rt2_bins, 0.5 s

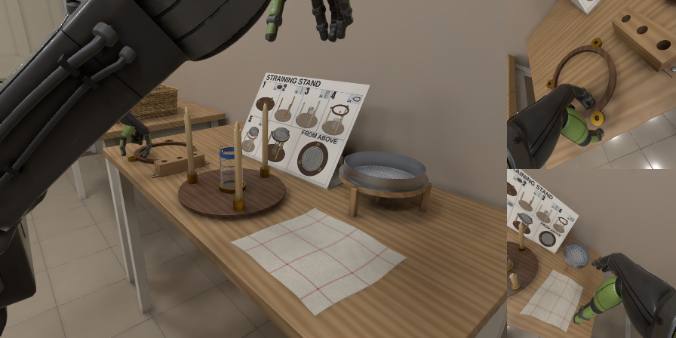R 518 -170 395, 0 0 -100, 100 0 0, 96, tips 15 -12 123, 21 106 124, 4 106 125, -13 107 122, -28 104 102. L 415 516 24, -29 -1 -96, -95 -5 29, 52, tips 15 -14 124, 24 -80 125, 6 -80 126, -10 -40 66, -21 -39 60. Base. Camera 133 -587 395, 53 76 -38, 82 -58 -1

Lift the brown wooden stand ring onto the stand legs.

0 128 128 128 128 128 128 0 128 128 128 128 128 128 128 128 128 128 128 128 128 128 128 114 127 127 128 128 128 118 128 128 128 128 128 128 128 128 128 128 128 128 128 128 128 128 128 128
